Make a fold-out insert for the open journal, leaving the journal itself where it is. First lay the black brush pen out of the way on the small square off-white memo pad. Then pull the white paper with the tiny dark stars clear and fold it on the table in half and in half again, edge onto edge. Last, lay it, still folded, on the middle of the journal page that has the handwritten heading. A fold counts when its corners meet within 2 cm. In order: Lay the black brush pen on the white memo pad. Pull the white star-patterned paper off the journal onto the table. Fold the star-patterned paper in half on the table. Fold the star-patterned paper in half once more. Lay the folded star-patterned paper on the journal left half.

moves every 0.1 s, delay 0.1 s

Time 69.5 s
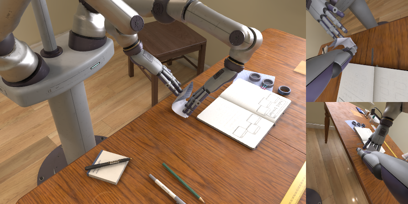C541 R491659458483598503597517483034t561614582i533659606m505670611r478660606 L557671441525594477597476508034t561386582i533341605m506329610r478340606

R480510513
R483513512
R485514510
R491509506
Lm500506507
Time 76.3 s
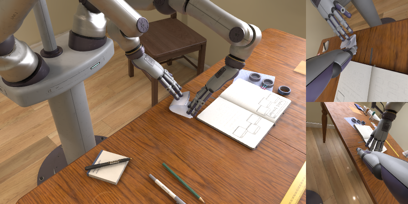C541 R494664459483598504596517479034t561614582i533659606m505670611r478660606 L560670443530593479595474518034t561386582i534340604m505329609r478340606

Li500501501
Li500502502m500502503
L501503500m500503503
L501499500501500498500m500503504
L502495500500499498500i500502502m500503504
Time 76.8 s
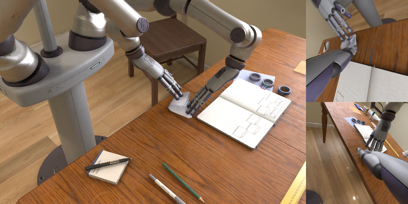C541 R494664459483598504596517479034t561614582i533659606m505670611r478660606 L559671443528594478595476518035t561386582i534340604m506328609r478340606

L504493502499497498500
L505494505497494500500m500501501
L506496508494489501500i500499499m500498498
L507496510493486502500
L508498511493485503500m500499498
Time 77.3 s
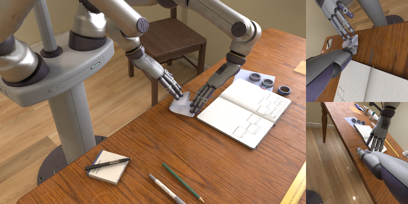C541 R494664459483598504596518479034t561614582i533659606m505670611r478660606 L561668445530592477593477529032t561386582i533342606m505331612r478340606

L507501509493487503500m500500499
L505503506495491502500m500501500
L503506502497496501500
L501509501499499500500
L500511500m500499500
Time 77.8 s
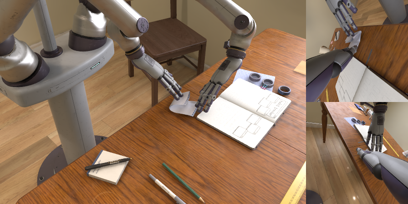C541 R494664459483598504596518479034t561614582i533659606m505670611r478660606 L564669449532591474586484549033t561386582i533341605m505331611r478340606

L500511500
L500511500
L499510500m500500501
hold
Li500500501
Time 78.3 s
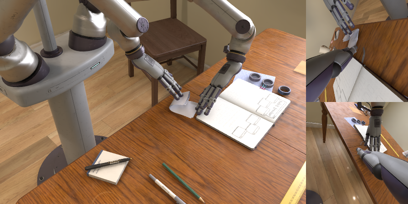C541 R494664459483598504596517479034t561614582i533659606m506670611r478660606 L565673449530591472586487550035t561386582i533341605m506327607r478340606

Lm500503503
Lm500503504
L500504499i500499499m500504505
Li500500501m500506507
Lm500507508
Li500501501
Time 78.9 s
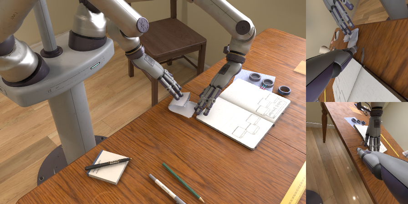C541 R494664459483598504596517479034t561614582i533659606m505670611r478660606 L564673449530591472586487549036t561386582i534340604m506326606r478340606

Lm500508510
Li500501501m500509511
L502501499499501496500
L503498497495504495500i500501500m500508509
L504497496492506494500i500501501m500508509
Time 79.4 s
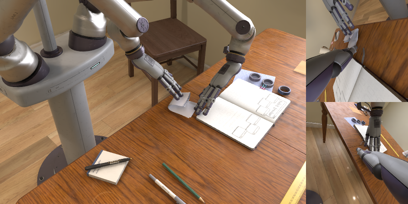C541 R494664459483598504596517479034t561614582i533659606m506670611r478660606 L564673449530590469587488548034t561386582i534341605m505329609r478340606

L503497496490507494500m500507508
R501504499501500498500 L503499497491507496500m500507508
R503510497502501495500 L503503498493505497500m500505505
R505514497502501492500 L502506499496503498500m500502503
R505516497502500491500 L500507500m500502502
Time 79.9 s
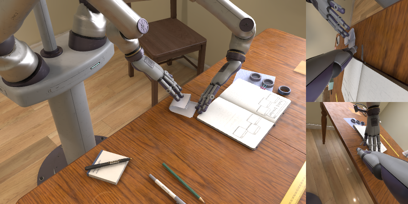C541 R495667458488599506597513478034t561614582i533659606m506670611r478660606 L565672446531582452591489539031t561386582i533341606m506334615r478340606

R505515497501500492500 L500507500500500499500m500501501
R505515498501500493500 Lm500503503
R505512499501500495500 Lm500501501
R504511499500500497500 Lm500501500
R503509499500501498500 Lm500500499
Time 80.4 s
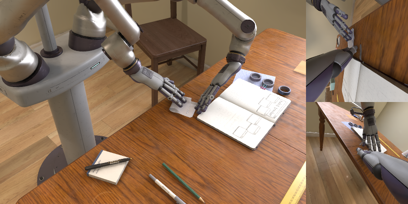C541 R499675457500600509598501479034t561614582i533659606m506670611r478660606 L565673446530581450592490539032t561386582i534340604m506333614r478340606

R501508500 Li500502502m500499499
Lm500501502
R499504500 Li500502503m500501502
Rm500498503 Lm500499499
Li500503504m500498498
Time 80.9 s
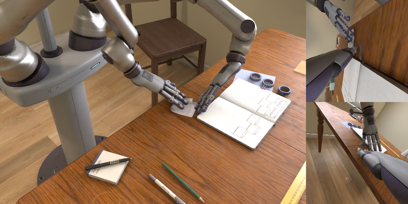C541 R500677457503600509598499478035t561614582i534659605m506671609r478661606 L565673446530582450592490539033t561386582i534340604m506332613r478340606

Ri500500499m500497504 Li500502503
R500503500500501502500i500500499r500499500 Li500502502
R503504500500502502500i500499500m500497504 Lm500499499
R505504500500503502500m500497504 Lm500499498
R504504500501504502500
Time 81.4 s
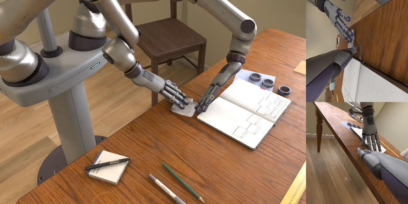C541 R501677457504600508597498476034t561614582i533659605m506671609r478660606 L565673446530582451591490539034t561386582i534340604m506330611r478340606

R504504501501504502500m500496505 Li500502503
R505504500501504502500i500500501m500496504
R503504500501503502500m500496504
R500504499501502503500i500501500m500496504 Li500503503
hold
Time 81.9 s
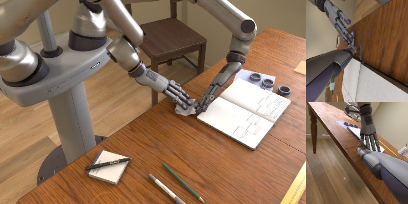C541 R504677457505600508596497471034t561614582i533658606m506670610r478660606 L565673446530582451591490539034t561386582i534340604m506329610r478340606

R498504499m500496505 Li500502502
Li499504504
R495504499501500502500i500501499
R492504499501498503500m500496505
R491504500501497503500
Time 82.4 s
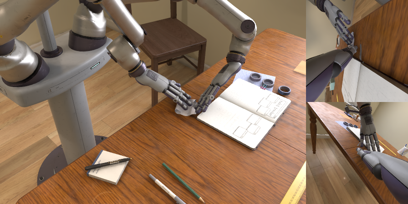C541 R503677457505600508596498471034t561614582i534660605m506671610r478660606 L565673446530582451591491539034t561386582i534341604m506329610r478340606

R490504500501496502500 Li500503503
R490504500501496502500r500500501
R491503500501496503500m500494507 Li500502503
R493503500 Li500502503
Rm500493508
